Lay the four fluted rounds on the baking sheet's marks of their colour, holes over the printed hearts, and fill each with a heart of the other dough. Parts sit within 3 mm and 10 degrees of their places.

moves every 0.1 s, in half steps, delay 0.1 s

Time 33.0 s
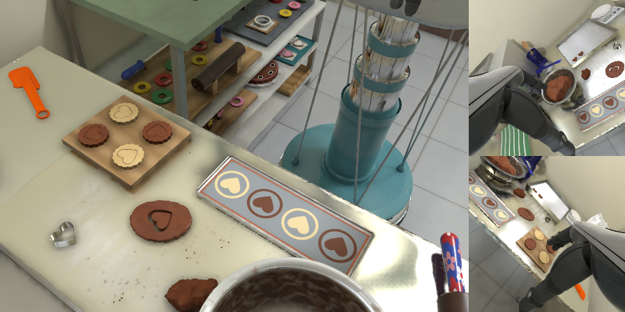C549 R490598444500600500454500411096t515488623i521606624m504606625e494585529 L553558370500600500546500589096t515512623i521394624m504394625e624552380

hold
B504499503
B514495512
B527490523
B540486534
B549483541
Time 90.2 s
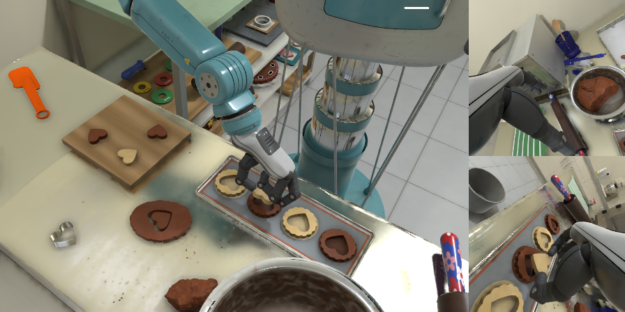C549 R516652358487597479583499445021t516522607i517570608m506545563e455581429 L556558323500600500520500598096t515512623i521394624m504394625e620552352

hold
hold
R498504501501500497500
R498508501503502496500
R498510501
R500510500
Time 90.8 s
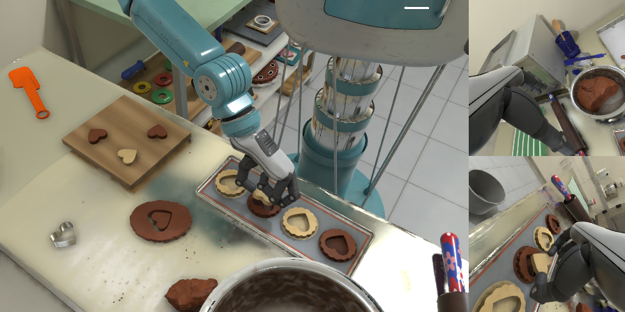C549 R516653358489597480583498444021t516522607i517570608m506545563e455582429 L556558323500600500520500598096t515512623i521394624m504394625e620552352

R500510500
R503510501
R503508501504500498500
R502504504506500495500
R501502502510498493500
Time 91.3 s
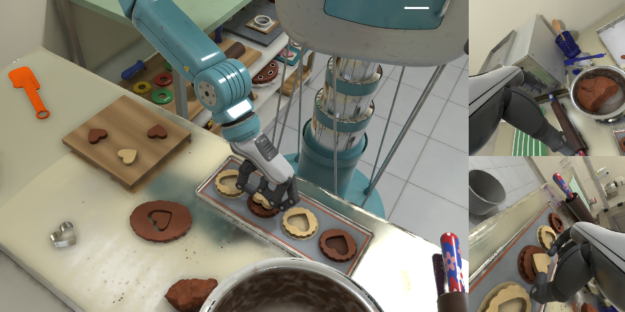C549 R516655358489598481583498444021t516522607i517570608m506545563e456582428 L556558323500600500520500598096t515512623i521394624m504394625e620552352

R498502501511498492500
R500504500515500490500
R497506499517500489500
R497506499519498488500
R496506497519500485500e502486474
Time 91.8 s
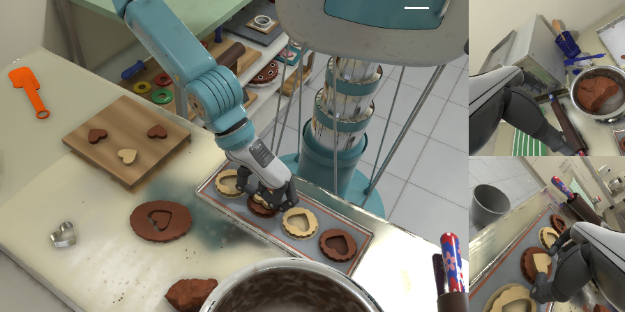C549 R517657359498600493583498444021t516522607i517570608m506545563e455580424 L556558323500600500520500598096t515512623i521394624m504394625e620552352

R499506498517500489500
R499502498511500492500
hold
hold
hold
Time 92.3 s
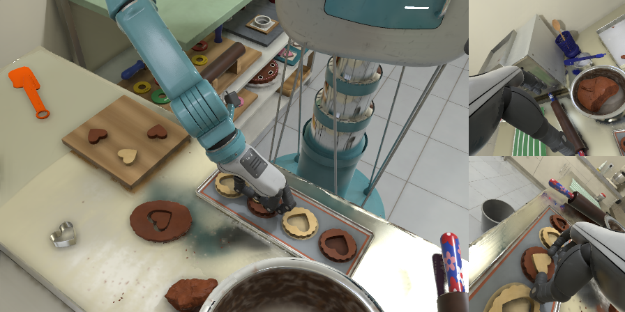C549 R517657359506600505583497444021t516522607i517570608m506545563e456578420 L556558323500600500520500598096t515512623i521394624m504394625e620552352

Rt500503499i500497499
Rt499500500i500499500
R500498500t500499500i500501500
R500496500t500498500i500502500
R500488500t500497500i500503500
R498478501t499494501i499507500m500499504
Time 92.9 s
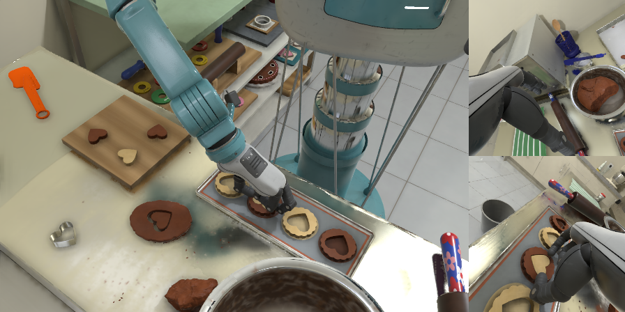C549 R517656359506600505583497444024t516520607i517572608m506545563e455577420 L556558323500600500520500598096t515512623i521394624m504394625e620552352

R487470505500490500500t499496500m500500506
R473468512500480500500t500498500m500500507
R454470520500472500500m500500506
R437476526498466501500m500499505
R425480533498462501500m500499504
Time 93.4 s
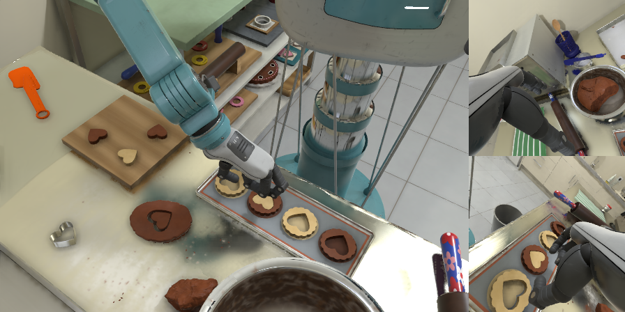C549 R509649362505600505591497458030t516516607i516578608m506544571e451573422 L556558323500600500520500598096t515512623i521394624m504394625e620552352

R414486538498462501500
R410492540498462501500
R409496541498462501500
R409498541498462501500e486480512
R409502541500462500500
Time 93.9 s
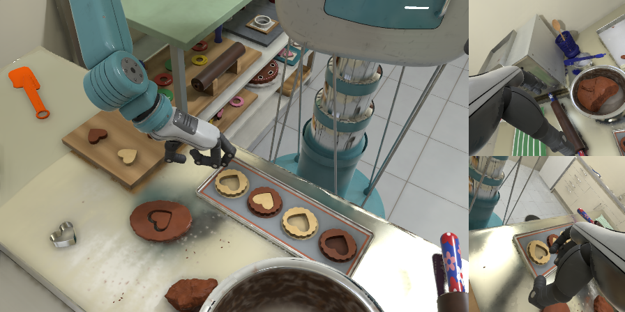C549 R486646372503600504600497491029t516516607i516578608m506543574e446568430 L556558323500600500520500598096t515512623i521394624m504394625e620552352

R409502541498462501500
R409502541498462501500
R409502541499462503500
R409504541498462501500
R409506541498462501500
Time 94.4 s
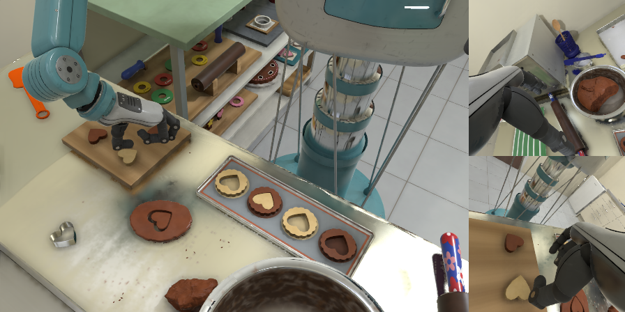C549 R459647385502600503596498529029t516516607i516578608m506543574e443564432 L556558323500600500520500598096t515512623i521394624m504394625e621551352

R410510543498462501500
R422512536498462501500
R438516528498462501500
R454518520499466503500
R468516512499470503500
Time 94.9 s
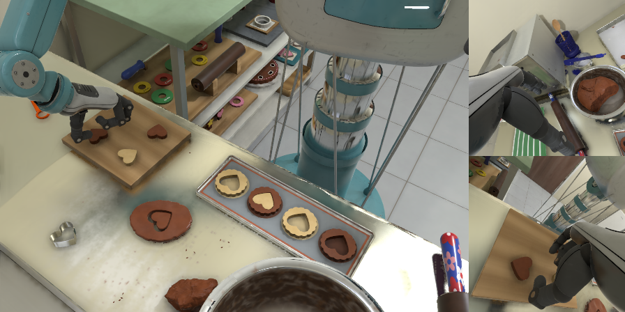C549 R441650393502600501582498557029t516516607i516578608m506543574e444565430 L556558323500600500520500598096t515512623i521394624m504394625e621551352

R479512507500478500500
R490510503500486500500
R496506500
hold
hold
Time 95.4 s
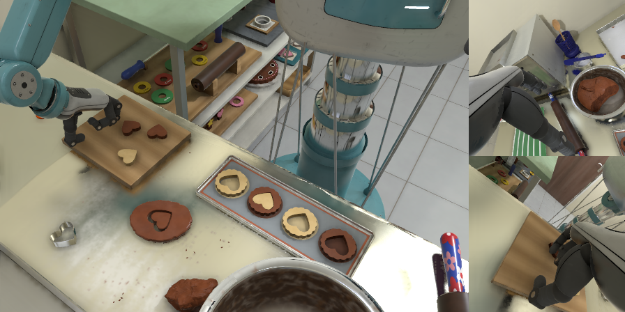C549 R437652394502600501573498568029t516516607i516578608m506543574e446567426 L556558323500600500520500598096t515512623i521394624m504394625e621551352

hold
R509498504e490490507
R521498509
R534496514500502500500
R543496518500504500500
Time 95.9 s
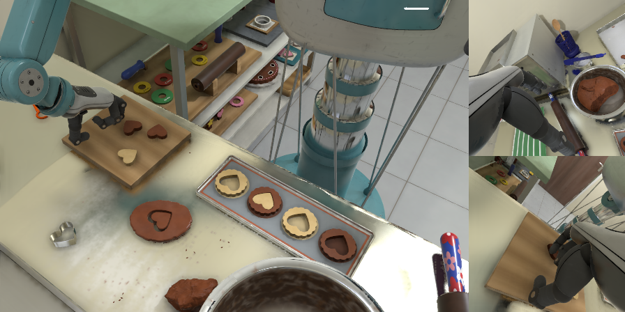C549 R441652396501600501573498568029t516516607i516578608m506543574e444565430 L556558323500600500520500598096t515512623i521394624m504394625e620552352

R544498520500504500500
R542500519499504498500
R532502515
R523502509500502500500
R513504504500502500500
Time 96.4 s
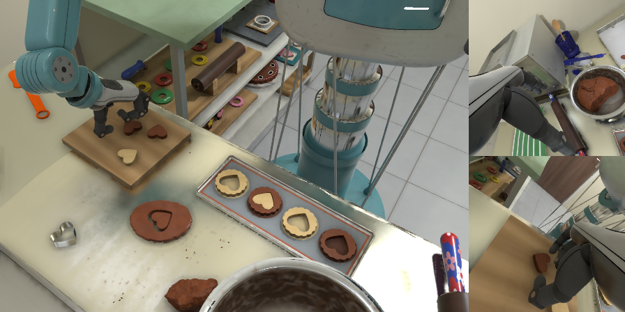C549 R451652400501600501575499566029t516516607i516578608m506543574e442563436 L556558323500600500520500598096t515512623i521394624m504394625e620552352

R509504504
hold
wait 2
R502502499
R504504500500502500500
R506506503
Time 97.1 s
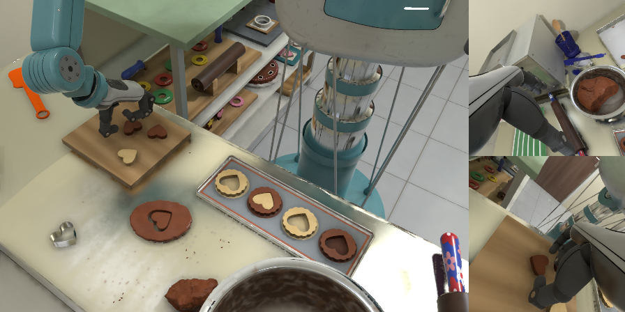C549 R452652400501600501576499565029t516516607i516578608m506543574e442563436 L556558323500600500520500598096t515512623i521394624m504394625e620552352

R506506503500502500500
R506508503
R504510503
R500510500
R500510500
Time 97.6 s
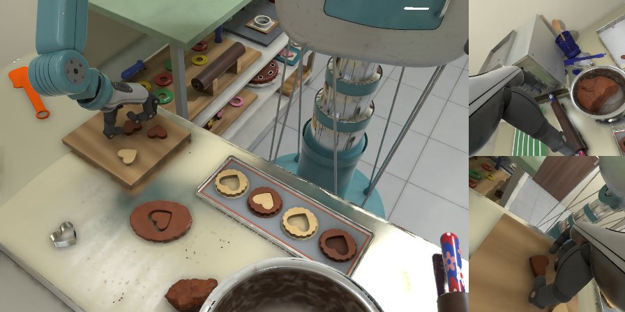C549 R454655401501600501577499564029t516516607i516578608m506543574e442564436 L556558323500600500520500598096t515512623i521394624m504394625e620552352

R502510499
R500510500
R500510500
R500510500
R500500500
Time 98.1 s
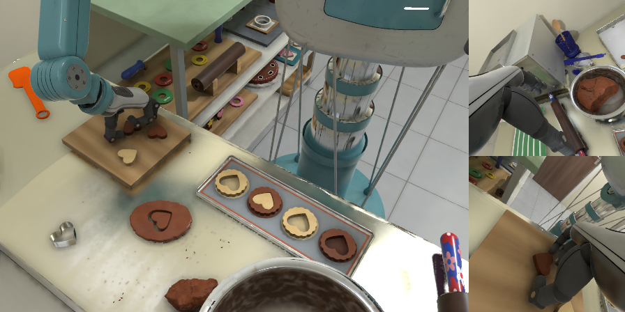C549 R454657401501600501577499564029t516517607i516578608m506543574e443566436 L556558323500600500520500598096t515512623i521394624m504394625e620552352

Rt500499500
hold
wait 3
R502498499t500502500i500498500
R502496499t501505500i501496500
hold
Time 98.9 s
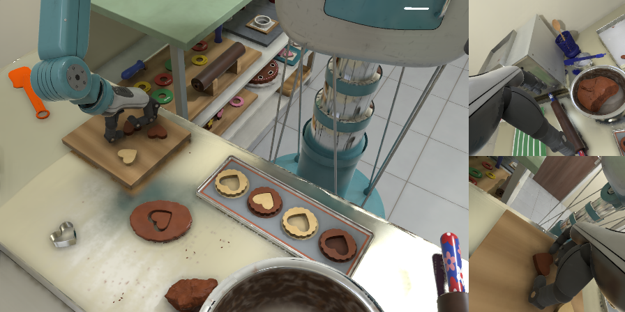C549 R454657401501600501577499564029t516516607i516578608m506543574e443565436 L556558323500600500520500598096t515512623i521394624m504394625e620552352

Rt501505500i501495500
Ri500495500
Ri500495500
Rt499498499i500499499
Rt499501499i500497499m500500498
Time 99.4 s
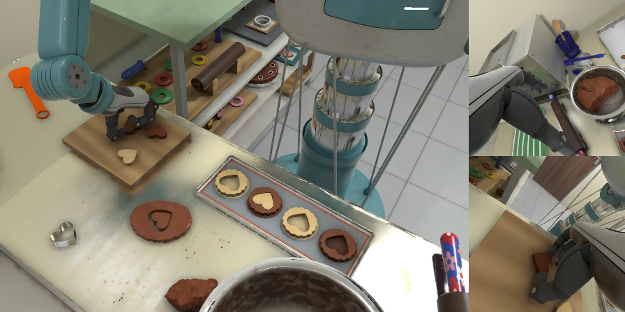C549 R454656401501600501577499564021t517521607i517572608m506543574e443565436 L556558323500600500520500598096t515512623i521394624m504394625e620552352

Rt500504499i501496498m500500497
Rt500505499m500500497
R500496500t501507498i501494498m500500497
R500490500m500500497
R500482500m500500497
